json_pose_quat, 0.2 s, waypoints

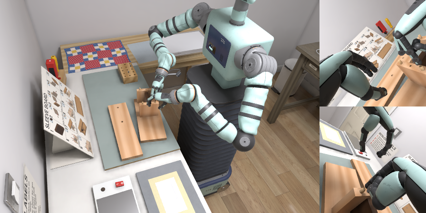R 373 1 1007, 20 28 -94, 74 59 33, 0, tips 18 37 68, 14 40 105, 5 36 63. L 408 81 1042, 26 -25 -93, -83 44 -35, 36, tips 13 -15 105, 18 -64 106, 4 -64 105. Base. Camera 721 860 1867, -28 -65 -70, -93 35 5
{"right": {"position": [0.373, 0.001, 1.007], "rotation": [0.029, 0.418, 0.892, 0.171], "gripper": 0.000, "thumb": [0.018, 0.037, 0.068], "index": [0.014, 0.040, 0.105], "middle": [0.005, 0.036, 0.063]}, "left": {"position": [0.408, 0.081, 1.042], "rotation": [0.048, -0.497, 0.848, -0.178], "gripper": 0.036, "thumb": [0.013, -0.015, 0.105], "index": [0.018, -0.064, 0.106], "middle": [0.004, -0.064, 0.105]}, "base": [0.000, 0.000, 0.000]}

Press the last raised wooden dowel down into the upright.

{"right": {"position": [0.379, -0.012, 1.016]}, "left": {"rotation": [0.049, -0.497, 0.848, -0.178], "gripper": 0.037, "thumb": [0.013, -0.014, 0.105], "index": [0.018, -0.063, 0.106], "middle": [0.003, -0.064, 0.106]}, "base": [0.000, 0.000, -0.001]}
